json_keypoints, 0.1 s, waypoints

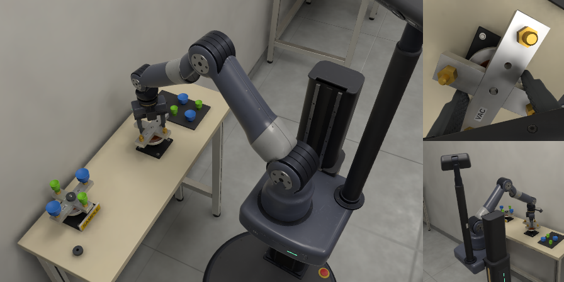R 19 -536 946, 0 0 -100, -77 64 0, 68. Base. Camera 801 222 2062, -56 -37 -74, -55 84 0
{"arm": {"points": [19.1, -536.6, 1066.0, 52.5, -564.4, 945.9, -14.6, -508.0, 946.2]}, "base": [0.0, 0.0, 0.000]}

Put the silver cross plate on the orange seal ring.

{"arm": {"points": [19.1, -535.6, 1052.1, 48.8, -560.3, 932.1, -11.1, -510.7, 932.2]}, "base": [0.4, 0.1, 0.000]}
